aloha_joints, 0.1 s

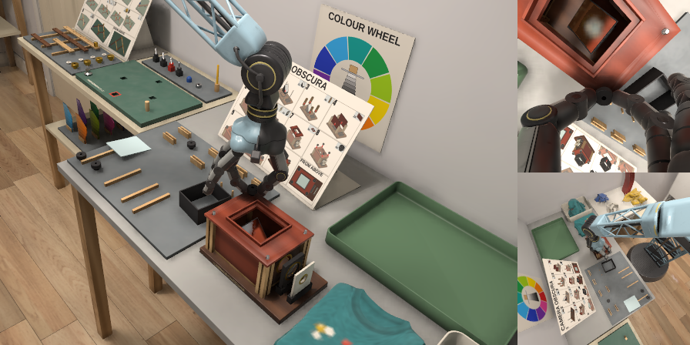R joints -19 53 -55 105 54 54 172, 672 -222 140, -1 0 -100, -59 80 0, 18, tips 0 -21 175, 30 95 177, 0 20 177, -30 94 176. Torso joints 530. Camera 55 -749 768, 62 52 -59, 69 -72 10
[-0.330, 0.921, -0.961, 1.834, 0.947, 0.934, 2.997, 0.12, 0.000, -0.021, 0.175, 0.030, 0.095, 0.177, 0.000, 0.020, 0.177, -0.030, 0.094, 0.176, 0.530]

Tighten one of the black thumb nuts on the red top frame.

[-0.331, 0.920, -0.961, 1.836, 0.949, 0.933, 3.002, 0.02, 0.000, -0.007, 0.169, 0.030, 0.094, 0.177, 0.000, -0.002, 0.168, -0.030, 0.095, 0.176, 0.530]
